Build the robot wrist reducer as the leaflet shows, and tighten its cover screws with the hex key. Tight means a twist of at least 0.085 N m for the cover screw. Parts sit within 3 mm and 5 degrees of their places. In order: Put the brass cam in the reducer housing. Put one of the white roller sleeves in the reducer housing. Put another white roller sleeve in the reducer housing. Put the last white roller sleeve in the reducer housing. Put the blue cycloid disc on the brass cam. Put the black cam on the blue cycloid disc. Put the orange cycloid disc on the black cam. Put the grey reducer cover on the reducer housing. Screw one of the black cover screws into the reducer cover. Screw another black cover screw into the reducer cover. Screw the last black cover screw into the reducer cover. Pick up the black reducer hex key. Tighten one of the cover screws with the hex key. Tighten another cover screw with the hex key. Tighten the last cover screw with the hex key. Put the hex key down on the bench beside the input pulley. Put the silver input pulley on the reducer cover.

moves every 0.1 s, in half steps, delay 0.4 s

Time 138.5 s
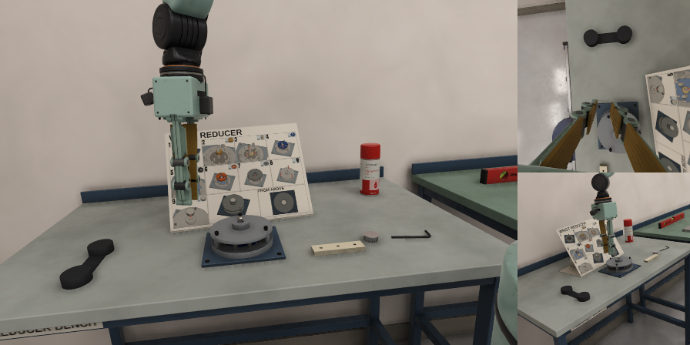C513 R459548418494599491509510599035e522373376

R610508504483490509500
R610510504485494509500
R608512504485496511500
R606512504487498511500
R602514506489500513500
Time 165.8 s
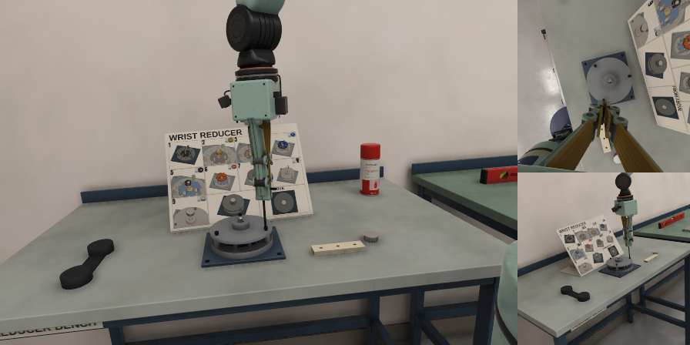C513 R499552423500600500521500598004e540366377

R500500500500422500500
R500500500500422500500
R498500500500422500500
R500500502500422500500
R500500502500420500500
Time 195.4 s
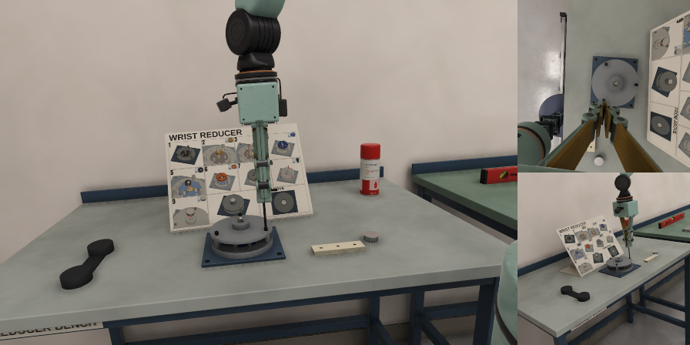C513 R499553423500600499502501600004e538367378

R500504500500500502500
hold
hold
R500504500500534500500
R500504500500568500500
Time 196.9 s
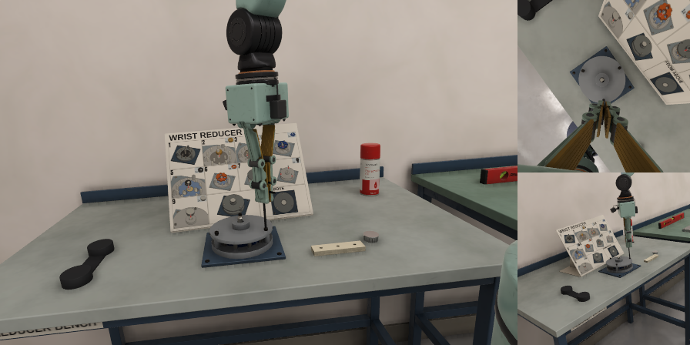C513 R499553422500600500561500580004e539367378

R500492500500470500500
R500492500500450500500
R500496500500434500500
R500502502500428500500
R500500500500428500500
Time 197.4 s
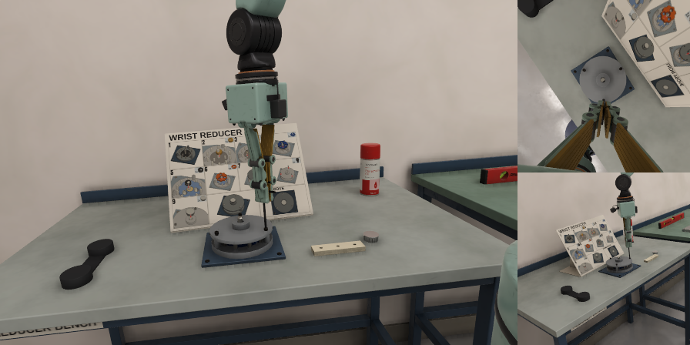C513 R499553423500600500555500584004e539367378

R500500500500428500500
R500500500500428500500
R500500500500428500500
R500500500500426500500
R500500502500426500500
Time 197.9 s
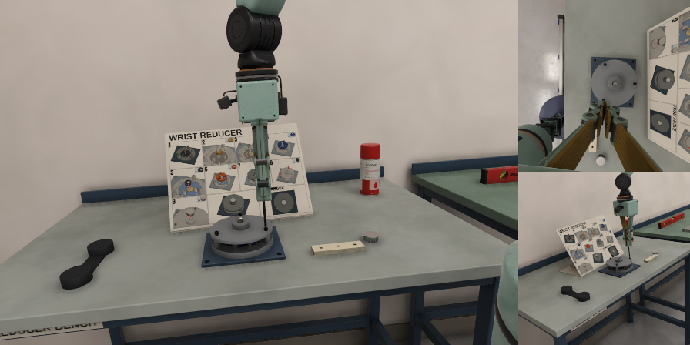C513 R499552423500600500494500600004e539366377

R500500502500428498500
R500500500500428498500
R498500500500428500500
R500500500500428500500
R500500500500428500500
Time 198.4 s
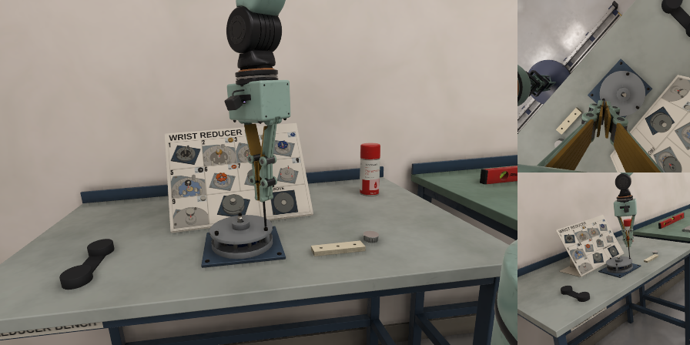C513 R499552423500600500431500572004e539366377

R500500500500426500500
R500500500500426500500
R500500500500428500500
R498500500500428500500
R498500500500428500500
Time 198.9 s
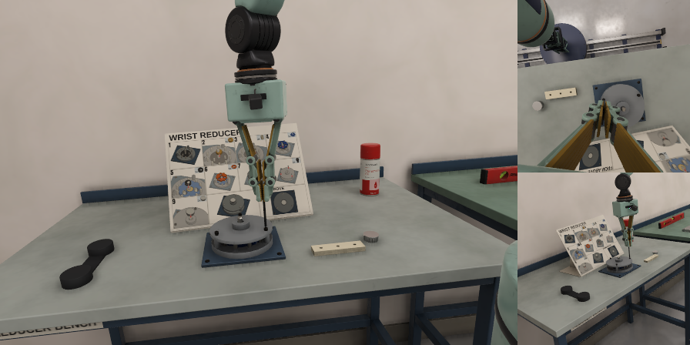C513 R499552423500600500401500512004e539366377

R500500500500428500500
R500500500500426500500
R500500500500432500500
R500504500500458500500
R500508500
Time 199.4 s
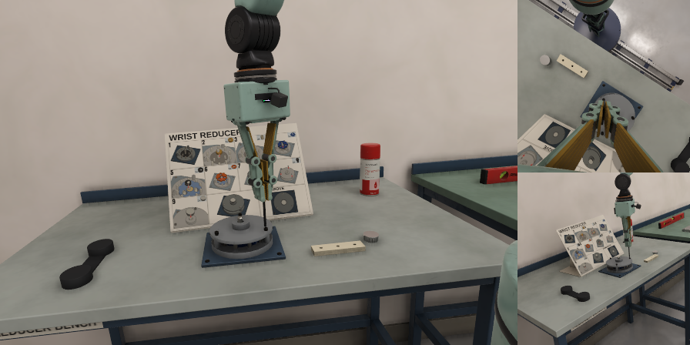C513 R498552423500600500417500445004e539366377

R500508500
R500502498500500500500
hold
hold
R500504500498526500500
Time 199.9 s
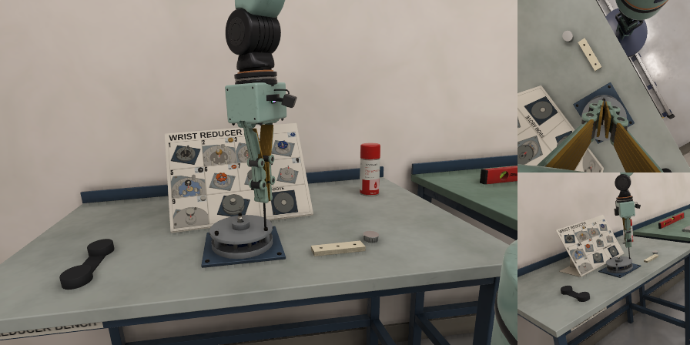C513 R499553423500600500445500417004e539367378

R500506502498552500500
R500506500500562500500
R500506500502562500500
R500504500502562500500
R500504502500558500500
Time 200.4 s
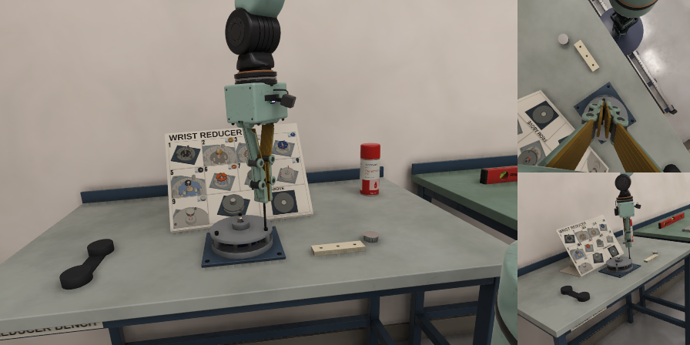C513 R499553423500600500435500424004e538367378

R500504502498536500500
hold
R500504500502502502500
hold
R500504500
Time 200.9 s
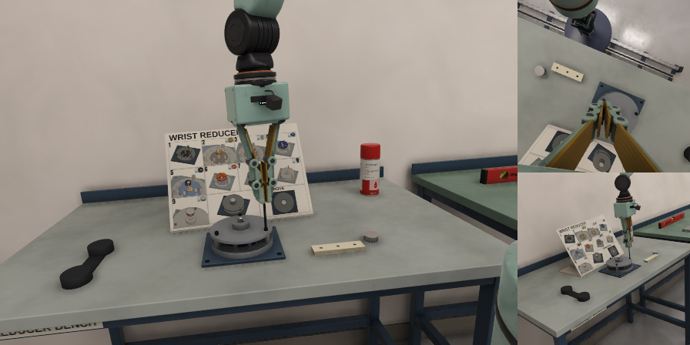C513 R499553423501600500405501469004e538367378

hold
R500504500500506500500
R500504500500530500500
R500504500500552500500
R500504500500564500500
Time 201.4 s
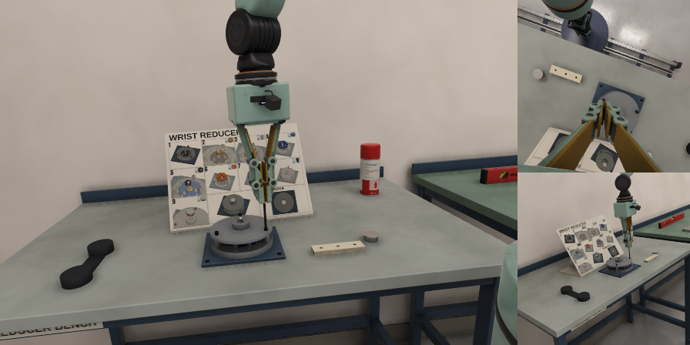C513 R499553423500600500404500471004e538367378

R500504500500562500500
R500504500500538500500
R500504500500514500500
hold
hold
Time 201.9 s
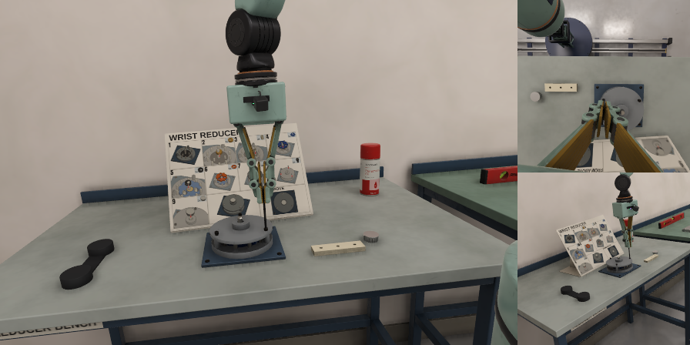C513 R499553423500600500401500510004e538367378

R500504500500528500500
R500504500500556500500
R500504500500566500500
R500504500500562500500
R500504498500538500500
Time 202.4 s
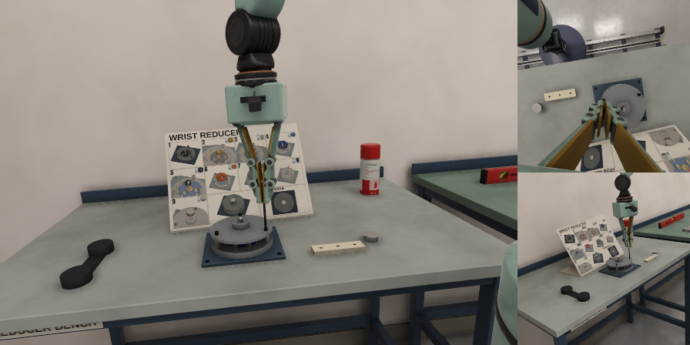C513 R499553423500600500403500523004e538367378

R500504498500514500500
hold
R500504500
hold
hold
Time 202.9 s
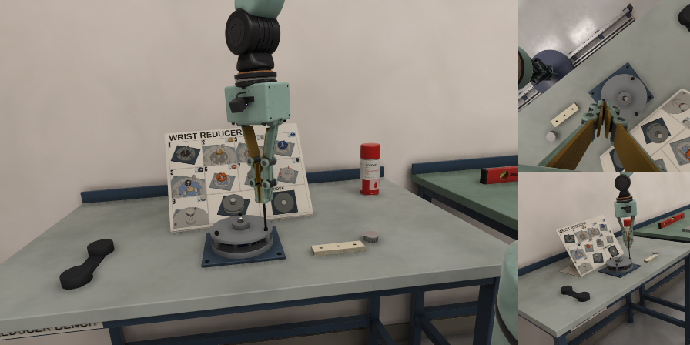C513 R499553423501600500424500565004e538367378

R500504500502528500500
R500504500502556500500
R500504500500566500500
R500504500500562502500
R500504500500538502500
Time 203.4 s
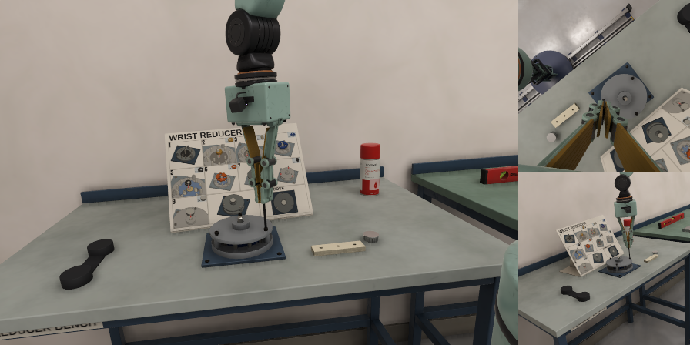C513 R499553423500600500426501567004e538367378

R500502500500514500500
hold
hold
hold
R500500498500526500500
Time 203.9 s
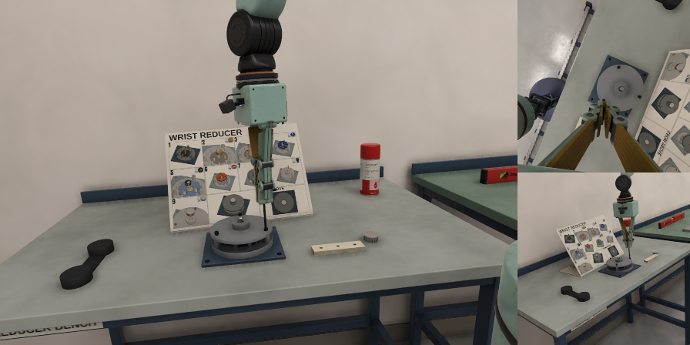C513 R499554423500600500465500593004e538367378

R500500498500554500500
R500500500500566500500
R500500500500560500500
R500500500500536502500
hold
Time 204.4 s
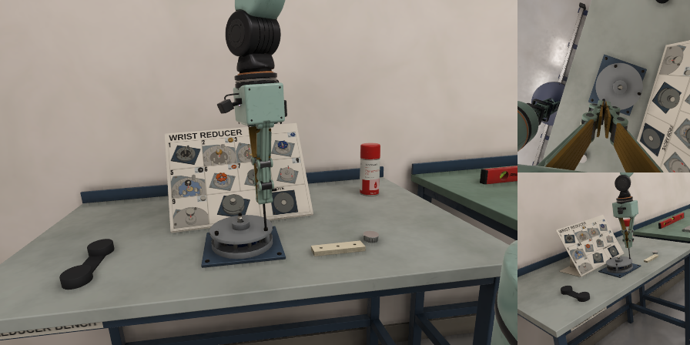C513 R499554423500600500478500598004e538367378

R500500500500504500500
hold
hold
hold
hold
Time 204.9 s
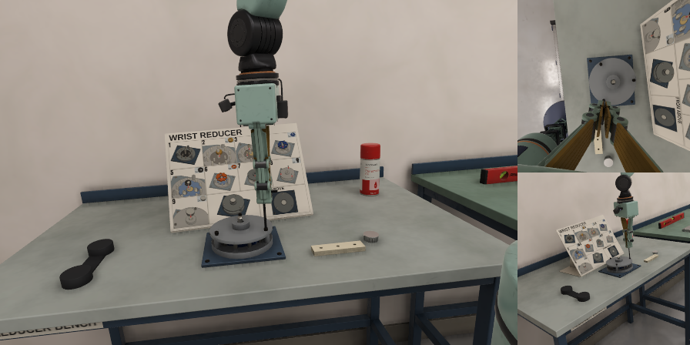C513 R499554423499600500513500599004e539367378

hold
R500500500500522500500
R500500500500542500500
R500500500502532500500
hold
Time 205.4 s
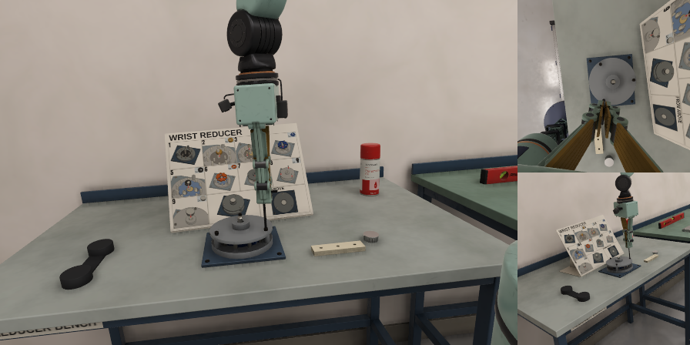C513 R499554423500600500514500599004e538367378

hold
R500500502500502500500
hold
hold
R500500500502486500500
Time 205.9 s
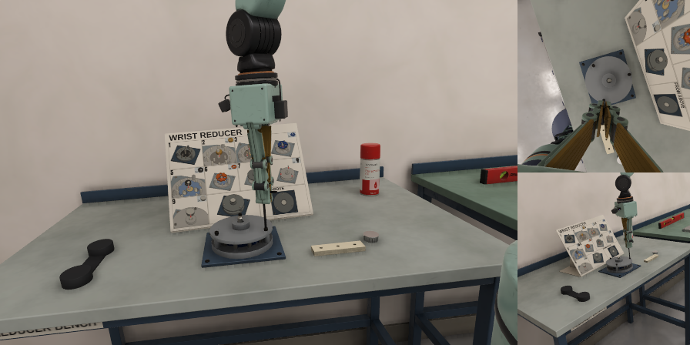C513 R499554422500600500533500595004e538367378

R500500500502472500500
R500490500502478500500
R500482500500490500500
R500480500500484500500
R498486502500470500500
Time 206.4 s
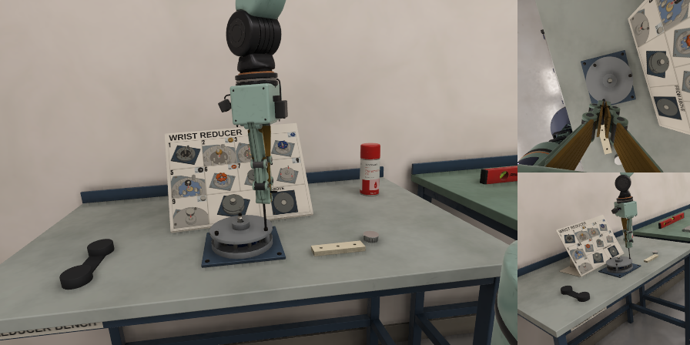C513 R499554423500600500526500597004e538367379

R498490504500454500500
R498492504498440500500
R496494506498432500500
R494494506500430500500
R494494508500428500500
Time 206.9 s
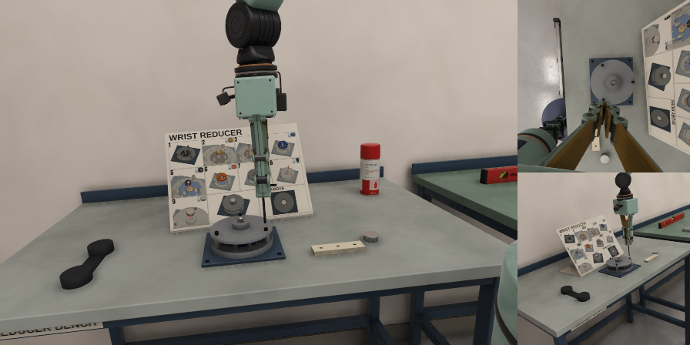C513 R499550423500600501503499600004e540365376

R493494510500426500500
R493496512500428500500
R493498510500428500500
R491498510502426500500
R491498512502426500500
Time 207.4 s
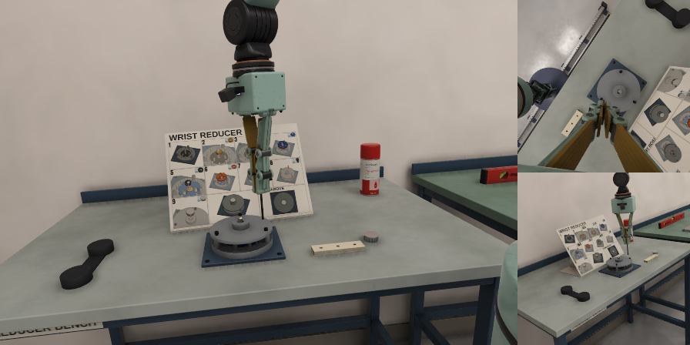C513 R497548424500600500441500581004e541365376

R491498512500428500500
R491500512500428500500
R491500512500428500500
R491500512500428500500
R491500512500426500500
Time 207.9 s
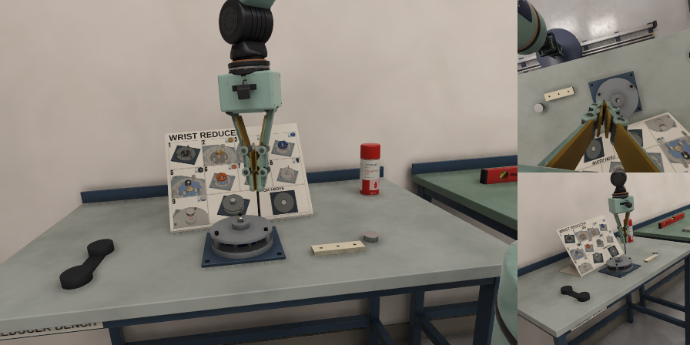C513 R495547427500600500403500523004e540366377

R491500512500426500500
R491500512502428500500
R491502512502428502500
R491502512500426502500
R491500514500426500500
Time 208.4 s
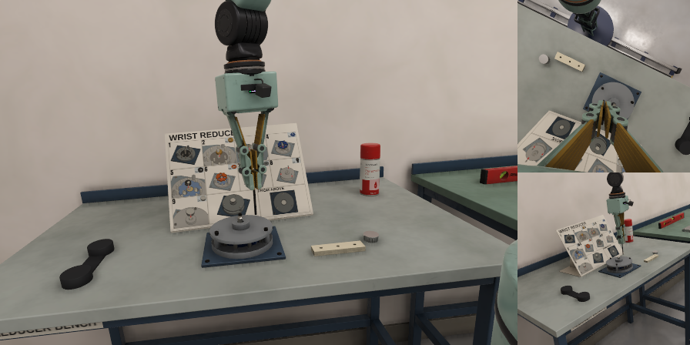C513 R493547431500600500411500455004e539367379

R489500511500428500500
R491502512500428500500
R491504512502428500500
R491502512502426500500
R491502512502426500500
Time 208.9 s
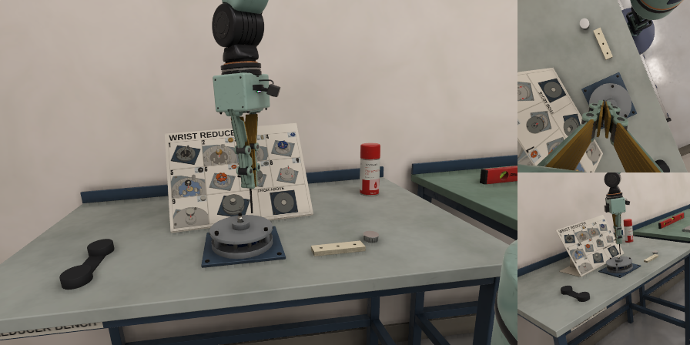C513 R490547434500600500461500408004e537368380

R491502512500428500500
R491502510500428500500
R493502510500426500500
R493504512500426500500
R491504512500428500500
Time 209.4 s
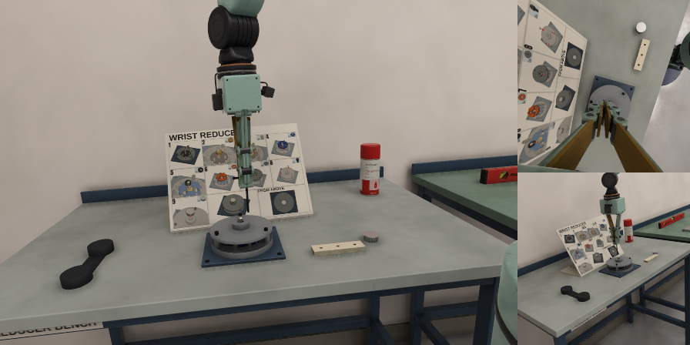C513 R488548437500600501529500404004e536370382

R491504510500428500500
R494504508500426502500
R493504510500426502500
R493502510502430502500
R494502508502436500500
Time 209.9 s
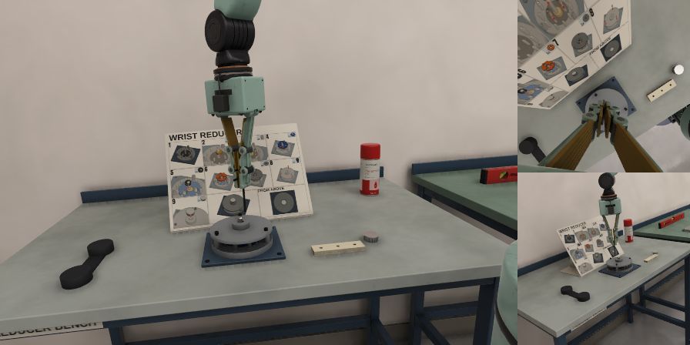C513 R486549440500600500584500446004e534372384

R496502506500442500500
R496502506500452500500
R496502506500462500500
R496502504500476500500
R498502504500486500500
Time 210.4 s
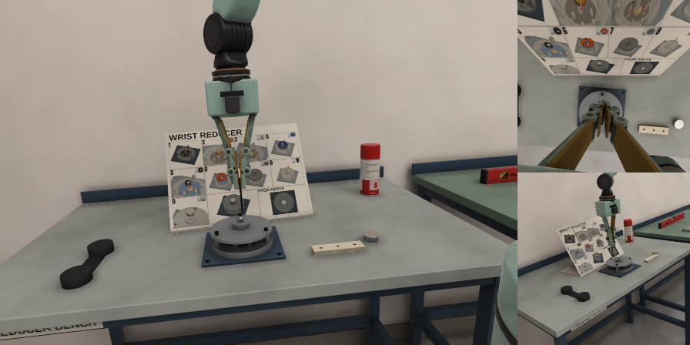C513 R484550442500600500600500509004e533373386

R500502502500492500500
hold
hold
hold
hold
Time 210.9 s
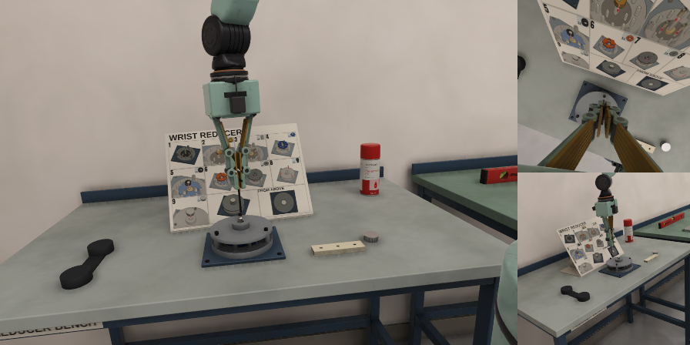C513 R483550443500600500594500535004e532374387

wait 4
R495502512
R493504522
R493506518
R498506506
R500504500
R500506500502504500500
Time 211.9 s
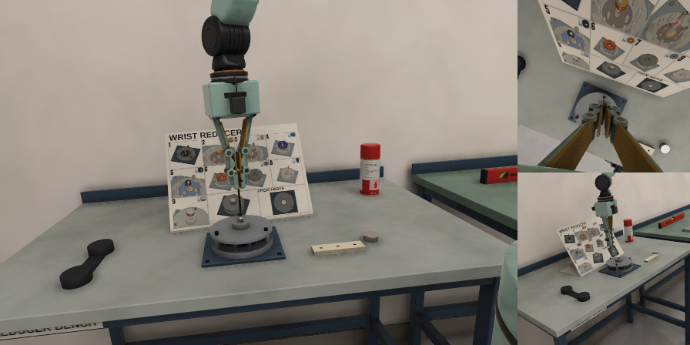C513 R483551445500600500593500536004e532374388

R500506500500532500500
R500506500500564500500
R502504500500578500500
R502504500500580500500
R500504500500580500500
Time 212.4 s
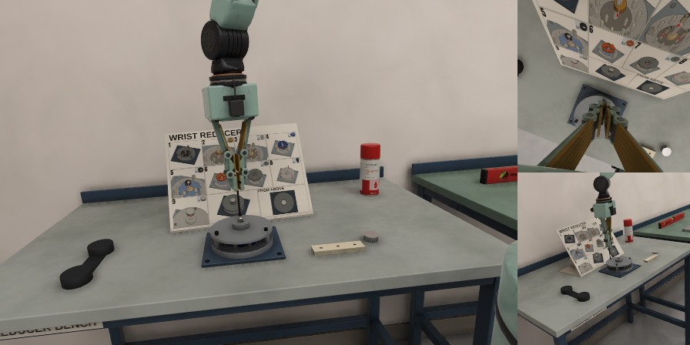C513 R482552446500600500595500532004e530376390

R500504500500580500500
R500504500500580500500
R500504500500580500500
R500504500500578500500
R500504500500580500500
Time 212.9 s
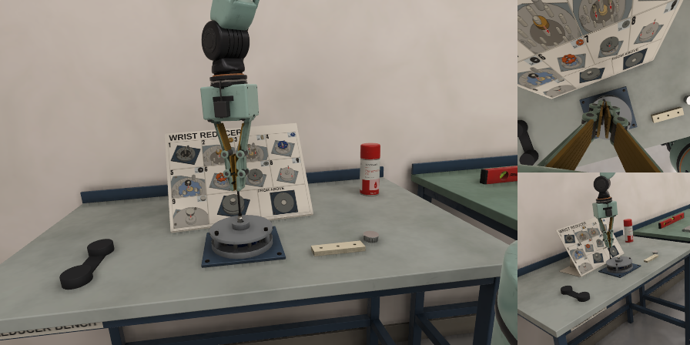C513 R482552446500600500592500460004e531376390

R500504500500580502500
R500504500500580502500
R500504500500580500500
R500504500498580500500
R500504500500580502500
